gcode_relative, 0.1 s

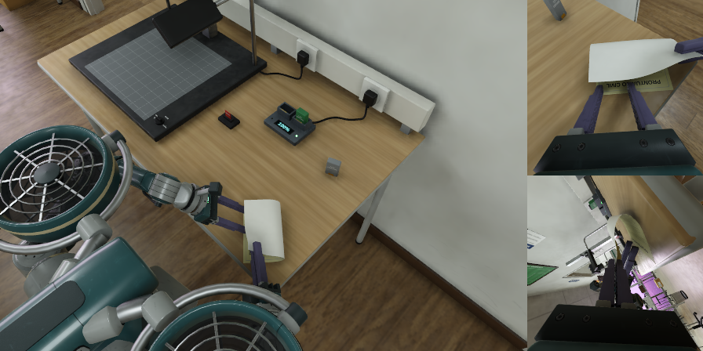R 362 -62 64, 60 80 -7, -50 31 -81, 2. L 408 32 15, 52 -48 -71, -68 -73 0, 45. Camera 147 -334 864, 38 42 -83, 71 -70 -3

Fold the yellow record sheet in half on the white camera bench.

T1 G91 G1 X-1.9 Y1.9 Z-4.1 A-3.3 B-2.4 C0.7 S0.3
